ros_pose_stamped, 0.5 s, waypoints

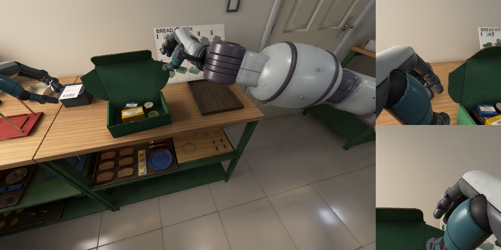R 753 -64 1116, 57 52 -64, 80 -18 57, 38, tips 21 29 153, 30 87 154, 5 87 154. L 725 322 1054, 19 -61 -77, -97 -2 -23, 36, tips 21 -30 153, 30 -87 154, 6 -86 154. Base. Camera 232 -19 1325, 67 -16 -73, -23 -97 0
right_pose: {position: {x: 0.7531, y: -0.0641, z: 1.1161}, orientation: {x: 0.639, y: 0.640, z: 0.426, w: 0.021}}
right_gripper: {position: 0.0376}
right_thumb: {thumb_x: 0.0211, thumb_y: 0.0290, thumb_z: 0.1529}
right_index: {index_x: 0.0296, index_y: 0.0869, index_z: 0.1543}
right_middle: {middle_x: 0.0054, middle_y: 0.0872, middle_z: 0.1542}
left_pose: {position: {x: 0.7251, y: 0.3219, z: 1.0536}, orientation: {x: 0.644, y: -0.685, z: 0.306, w: 0.147}}
left_gripper: {position: 0.0365}
left_thumb: {thumb_x: 0.0208, thumb_y: -0.0298, thumb_z: 0.1529}
left_index: {index_x: 0.0296, index_y: -0.0871, index_z: 0.1542}
left_middle: {middle_x: 0.0059, middle_y: -0.0863, middle_z: 0.1541}
base: {forward: 0.0000, left: 0.0000, turn_left: 0.000}

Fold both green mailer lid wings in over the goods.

right_pose: {position: {x: 0.8038, y: -0.1252, z: 1.0785}, orientation: {x: 0.651, y: 0.604, z: 0.407, w: -0.213}}
right_gripper: {position: 0.0386}
right_thumb: {thumb_x: 0.0212, thumb_y: 0.0295, thumb_z: 0.1529}
right_index: {index_x: 0.0298, index_y: 0.0877, index_z: 0.1540}
left_pose: {position: {x: 0.7729, y: 0.3039, z: 1.0516}, orientation: {x: 0.713, y: -0.530, z: 0.400, w: 0.226}}
left_gripper: {position: 0.0367}
left_thumb: {thumb_x: 0.0210, thumb_y: -0.0296, thumb_z: 0.1529}
left_index: {index_x: 0.0296, index_y: -0.0873, index_z: 0.1542}
left_middle: {middle_x: 0.0059, middle_y: -0.0856, middle_z: 0.1540}
base: {forward: -0.0001, left: 0.0001, turn_left: 0.000}
